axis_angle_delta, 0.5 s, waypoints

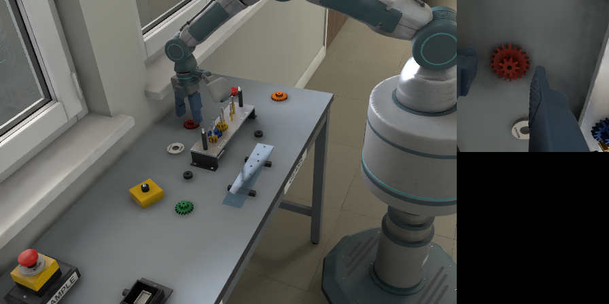R 626 313 38, -10 -1 -99, -99 -3 10, 64. Base. Camera -342 1108 858, 57 -55 -61, -73 -68 -8

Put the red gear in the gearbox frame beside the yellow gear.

position: 0.0 -0.3 -2.0; rotation: 0.09 -0.09 0.99 4.3
